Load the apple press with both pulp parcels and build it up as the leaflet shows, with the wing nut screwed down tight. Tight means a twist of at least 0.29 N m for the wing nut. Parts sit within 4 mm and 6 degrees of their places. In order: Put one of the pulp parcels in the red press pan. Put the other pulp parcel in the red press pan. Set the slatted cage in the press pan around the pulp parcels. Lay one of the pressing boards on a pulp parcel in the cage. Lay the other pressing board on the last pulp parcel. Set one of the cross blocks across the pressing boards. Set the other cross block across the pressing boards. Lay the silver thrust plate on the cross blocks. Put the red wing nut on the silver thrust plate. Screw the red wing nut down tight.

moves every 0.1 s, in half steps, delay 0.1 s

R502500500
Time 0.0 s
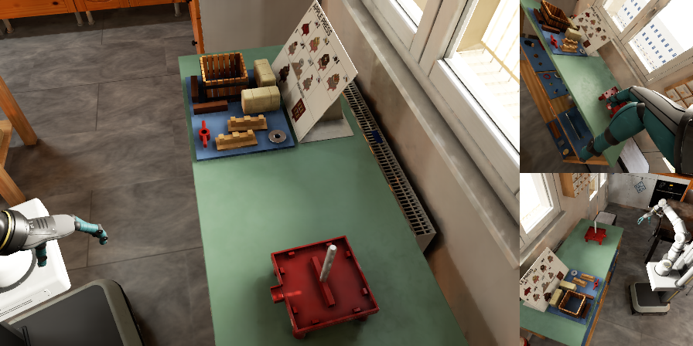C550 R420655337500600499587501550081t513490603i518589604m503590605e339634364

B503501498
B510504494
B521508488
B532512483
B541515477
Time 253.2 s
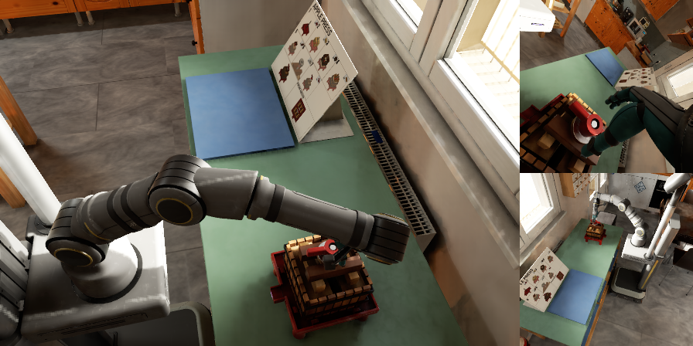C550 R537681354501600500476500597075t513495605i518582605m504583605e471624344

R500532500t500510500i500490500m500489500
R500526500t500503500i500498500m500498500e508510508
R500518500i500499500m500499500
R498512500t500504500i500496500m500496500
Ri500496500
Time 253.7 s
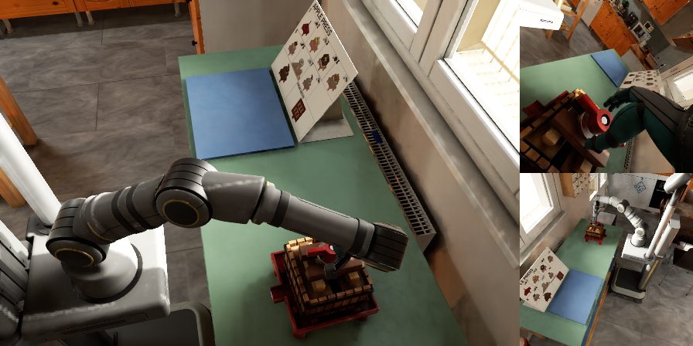C550 R537686354501600500473501596060t513502605i518575605m504575605e472626345

Ri500496500m500495500
Ri500499500m500499500
Rt500511500i500493500m500497500
R500500498t500503500i500498500m500499500
Rt500508500i500494500m500496500
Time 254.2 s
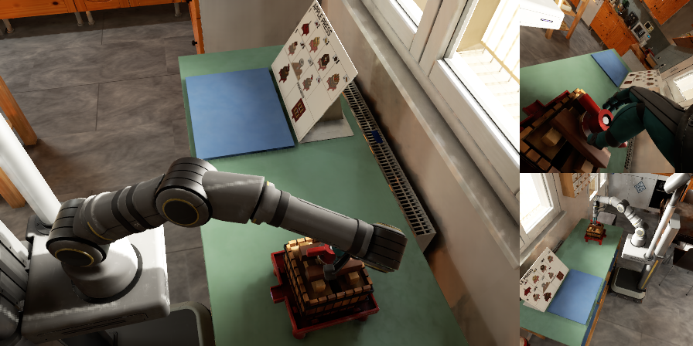C550 R537686354501600500473501596046t513511605i518568606m504570605e472626345

Rt500497500i500502500m499500500
Rt500502500i500497500m500497500
Rt500504500i500495500m500495500
Rt500504500
Rt500504500i500494500m500495500
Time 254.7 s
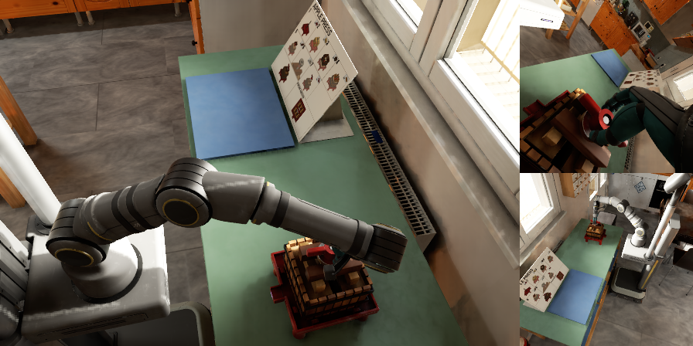C550 R537687354501600500473501596036t513515605i518563606m503564605e472626345

Rt500504500i500494500m500495500
Rt500505500i500499500m500495500
Rt500501500i500497500m500499500
Rt500511498i500491498m500497499
Rt501521494i499484496m500494498
Rt502527491i499480494m500491497
Rt501521493i499484495m500493497
R502498500t501517495i499486496m501494498
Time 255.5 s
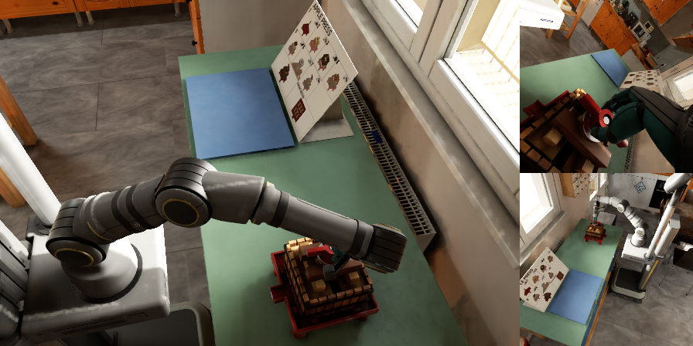C550 R536687354501600500473501596028t514519604i518559606m504560605e472626345

Rt501520494i499484495m501493498
Rt501523493i499482495m501492498
Rt501525492i499481494
hold
R502498500500504500500
R502498498500518500500m500492497
R502498500500530500500
R502498500500540500500
R502500500500544500500
R502500500500544500500
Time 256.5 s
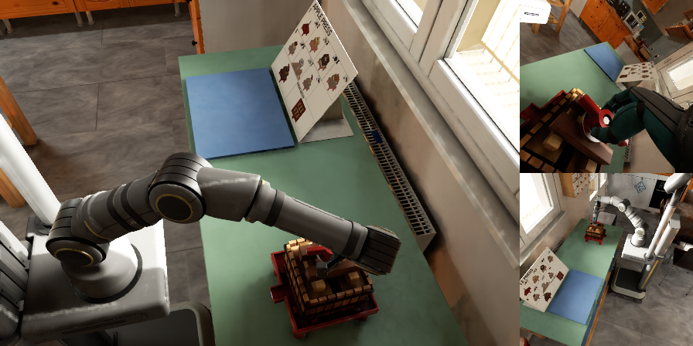C550 R536687354501600500490500599028t513519604i517559605m503560605e469621345

R502500500500544500500
R502500500500544500500
R504500500500546500500
R504500500500546500500
R504498500500546500500
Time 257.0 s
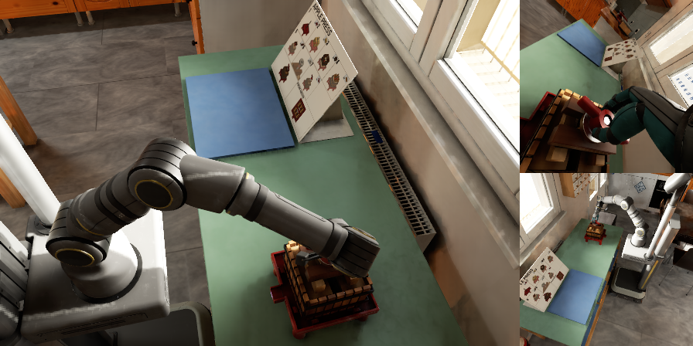C550 R537687355501600499522500598028t511519604i518559605m503561605e463614347

R504498498500544500500
R504500498500544500500t506525492i499483495
R506500498500546498500
R506498498500546498500t509525492
R506498498500546500500
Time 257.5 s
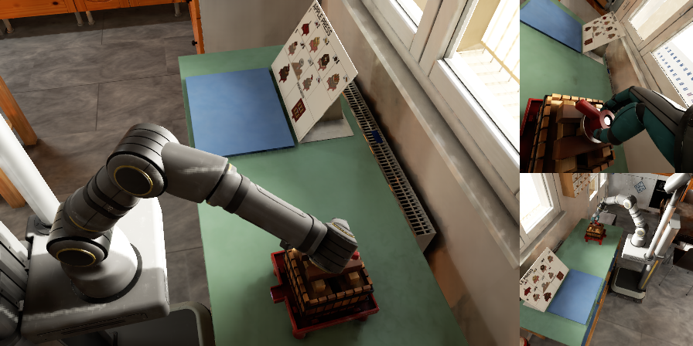C550 R537687355500600500552500586028t508519604i518558605m504561605e456609348

R506498498500542500500
R506498496500530500500t511526491m500491497
hold
Rt513526491i498486495
hold
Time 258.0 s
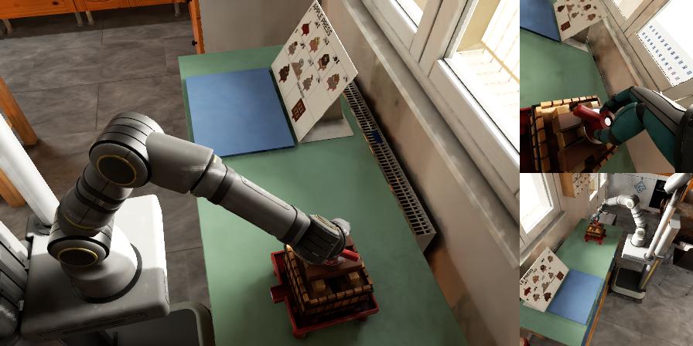C550 R537687356500600500568500573027t507519604i519556605m504561605e453607350

hold
Rt509518495i499491497m499494498
Rt502504500i500498500m500498500
Rt499499500i500501500m500501500
Rt500499500i499502500m500501500
Rt500499500i499502500m500502500
Rt500498500i499501500m500503500
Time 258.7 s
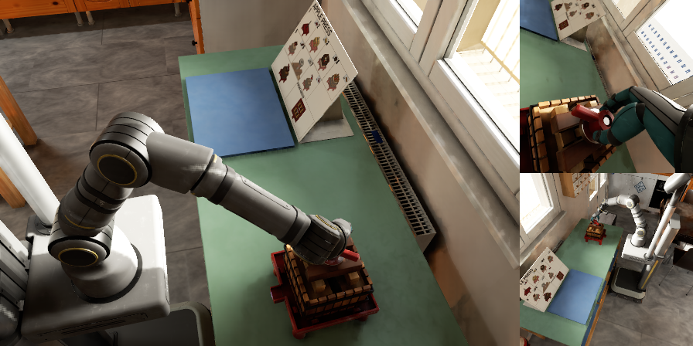C550 R538687355500600500569500572032t508516604i519559606m504563605e453607350

Rt501493500i500507500m500507500
Rt503489500i499514499m500512500
Rt504486500i499519499m500515500
Rt503488500m500513500
Rt502492500i500507500m500507500
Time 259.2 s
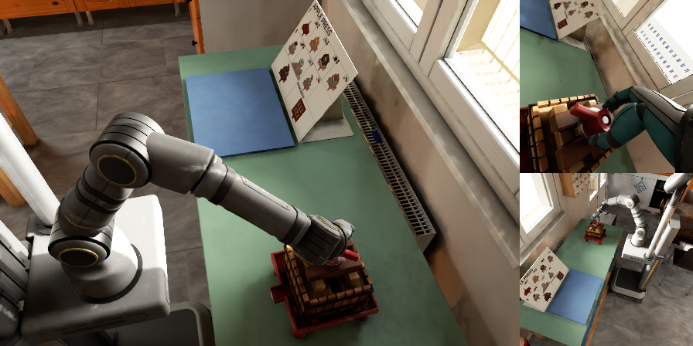C550 R538687355500600499570500572061t511504604i518576605m504578605e453607350

Rm499501500
hold
Rm500499500
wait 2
R500498500500512500500
R500498500500524500500
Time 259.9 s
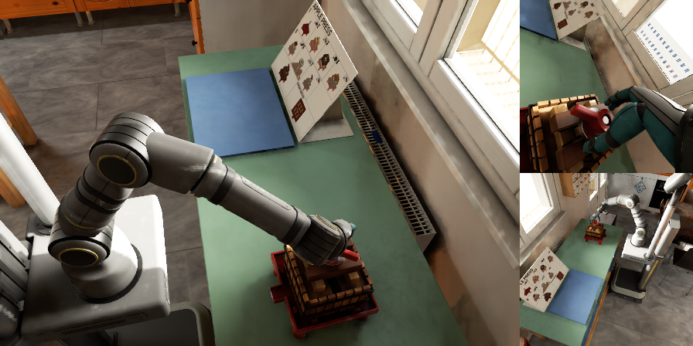C550 R538687355500600499571500571070t512498604i518580605m504581605e453607350

R500498502500536500500
R500500502500542500500
R500500502500546500500
R500500502500546500500
R502498502498546500500
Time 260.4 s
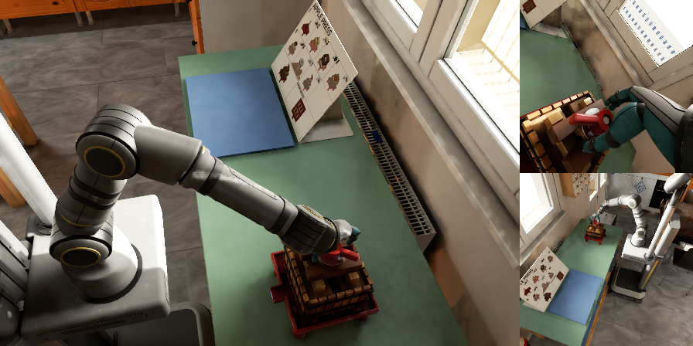C550 R538687355500600500589500546070t512498604i518580605m504581605e447604352

R502498502498546500500
R502500500500544500500
R502500500500542500500
R502500500500538500500
R502498502500534500500
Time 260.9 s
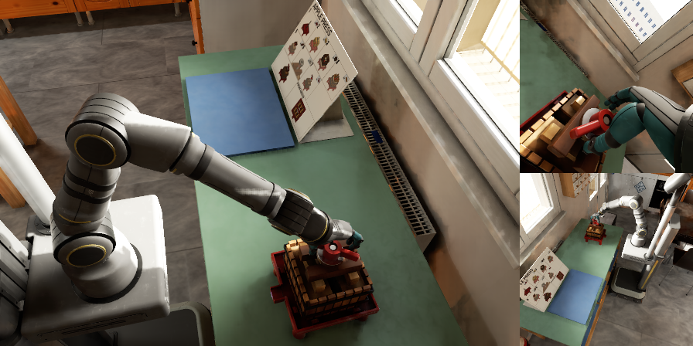C550 R538686355500600499599501515070t512498604i518580605m504581605e444602356

R500500500500528500500
R500500500500524500500
R502500498500520500500
R502500500500518500500
R502500498500518500500
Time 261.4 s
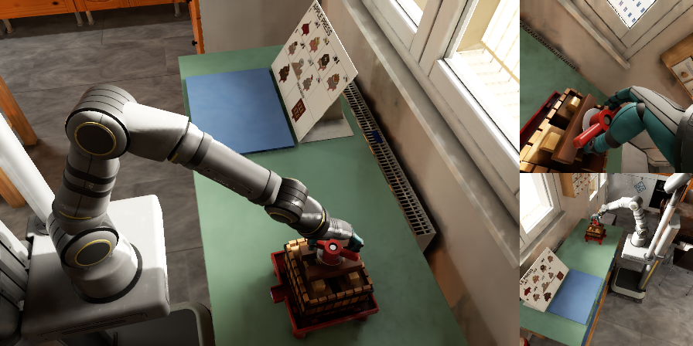C550 R539686355500600500600500498070t512498604i518580605m504581605e443603360

R502500498498516502500t501501500
Rm499499500
Rt504501500m498499500
Rt505502501
Rm497499500
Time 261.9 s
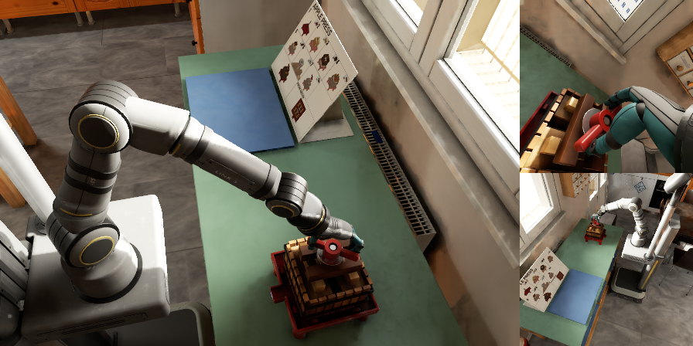C550 R539686355499600499600501491071t510497604i518580605m505581605e443603363

Rt506502501m497498500
Rt507502501
Rm496498500
Rt507503501
R502500496t508503501
hold
Rt509503501m496497500
Rt509504500
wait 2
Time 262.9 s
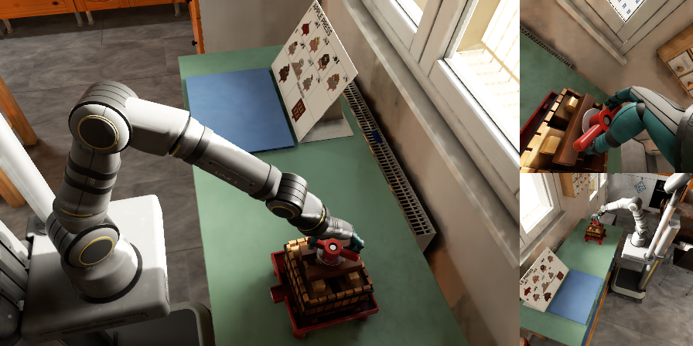C550 R539686355499600499600501492071t511497604i518580605m504581605e443603363

R502500496500508500500t509504501m495497500e501504516
R502500496500510500500e501504520
R502500498500512500500t510504501
R502500498500510500500t509505501
hold
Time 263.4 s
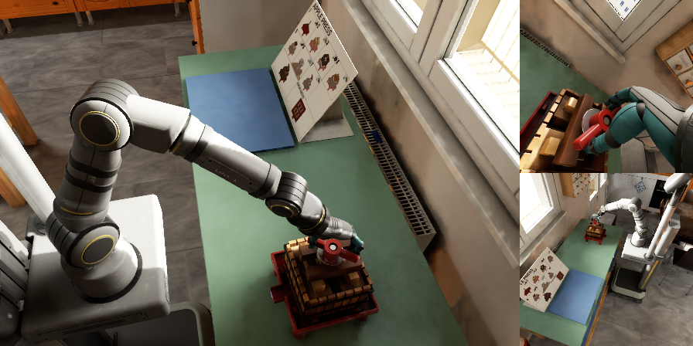C550 R539686355499600499599501488071t512497604i518580605m503581605e443604365

R502500498500506500500
hold
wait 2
R502500496500510500500m497497500
R502502496500514500500t509506501
R502502496500516500500
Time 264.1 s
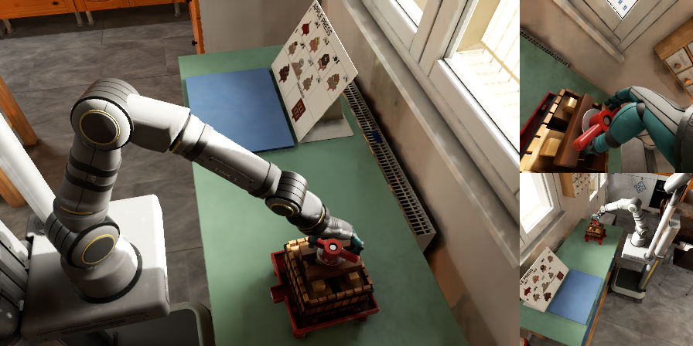C550 R539686355499600499599501486071t512497604i518580605m503581605e443604366

R502500498500518500500
R502502498500518500500
R502502498500518500500
Rt511506501
Rt512507501
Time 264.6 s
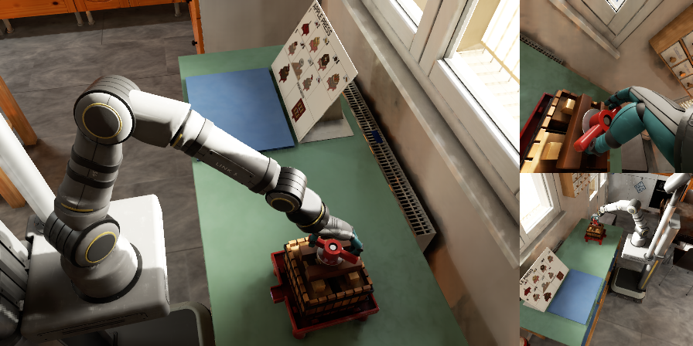C550 R539686355499600500597500478071t510498604i518580605m504581605e443605369

R502502496500508502500m495496500
Rt513507501
hold
Rt514507501
R502502496500506500500
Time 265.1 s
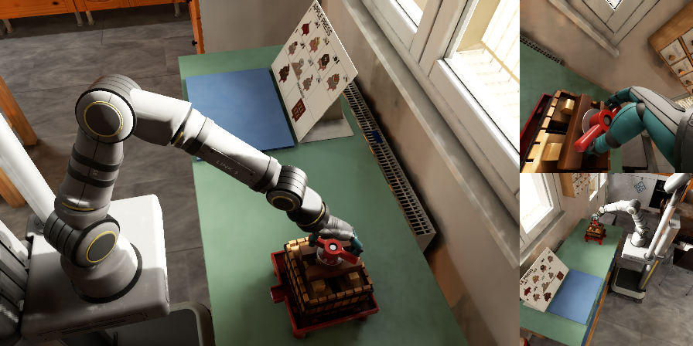C550 R539687355499600500597501477071t511498604i518580605m504581605e443605370

R502502496500498500500m494495500
R502502496500490500500t515508501
R502502496500480500500
R500500498500476500500
R500496498500476500500
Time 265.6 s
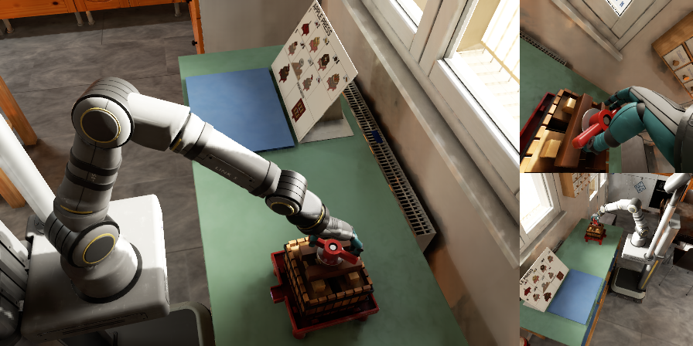C550 R539686355499600500599501489069t517498605i518580605m501580605e443603364

R502488498500480500500
R502476498500484500500t506506500
R502464500500488500500t503502501i500503500m499500500
R500460500500492502500t502498501i500505500m500504500
R498458496500494502500t500499500i500501500m501502499
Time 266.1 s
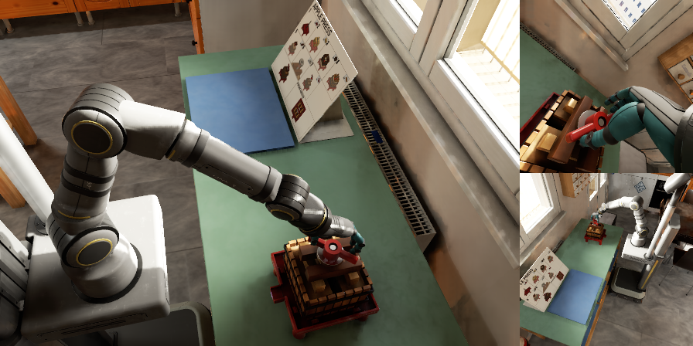C550 R539682355499600499600501502069t521500606i518584605m499580605e441602359

R493454488500494504500t495492499i500504500m503508500
R485444479500494506500t492490498i500505499m504509500
R470438464500490508500t493491498
R455438449500488508500
R442446434499486510500
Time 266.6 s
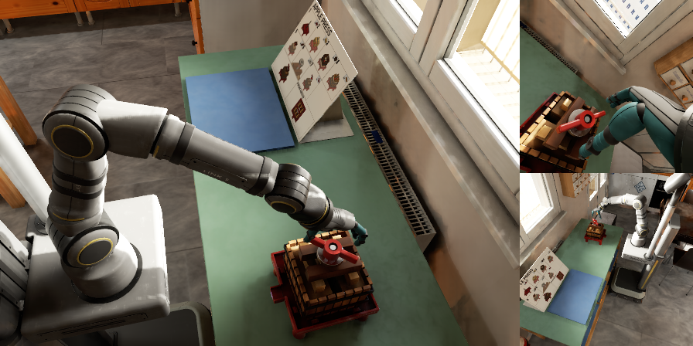C550 R534670350495600499600505508081t514490603i518589604m503589605e435599354

R434456430497486510500
R428466428497486510500
R428476428499486510500
R432486432499488510500
R443492443500490508500
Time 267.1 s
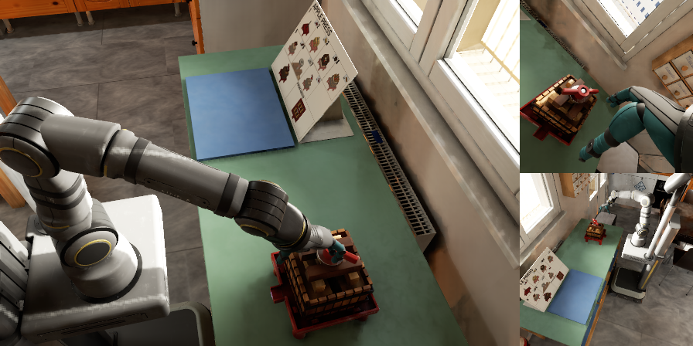C550 R520663336490599497598510517081t513490603i518589604m503590605e426597346

R457496455500492506500
R470498466500494506500
R483498479
hold
hold
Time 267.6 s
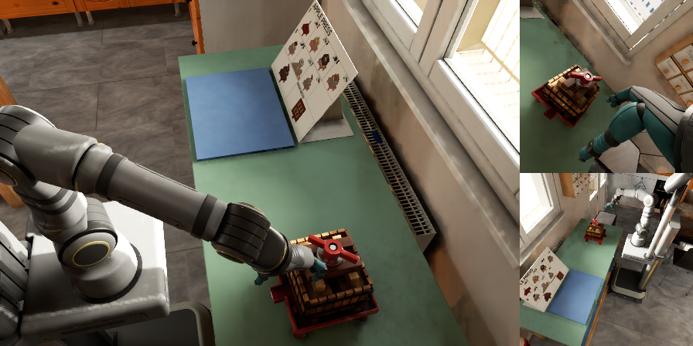C550 R512662327486599496596514522081t513489603i518589604m503590605e420597342

hold
hold
hold
hold
R502500502
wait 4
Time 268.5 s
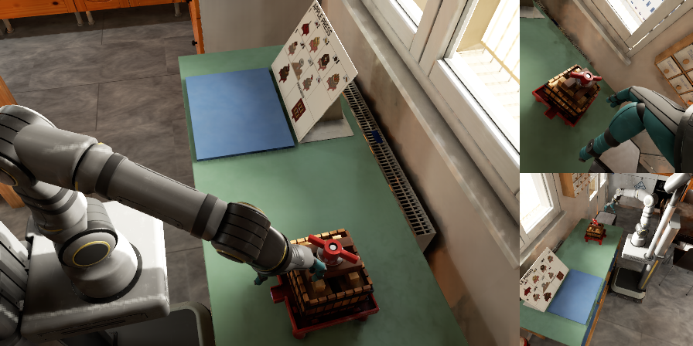C550 R512662328486599496596515522081t513489603i518589604m503590605e420597342

hold
hold
hold
hold
hold
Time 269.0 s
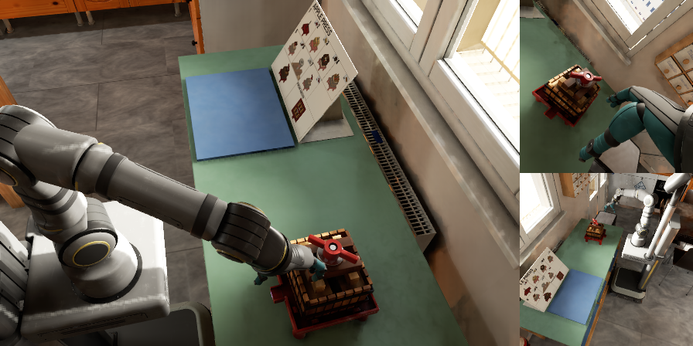C550 R512662328486599496596515522081t513489603i518589604m503590605e420597342

done
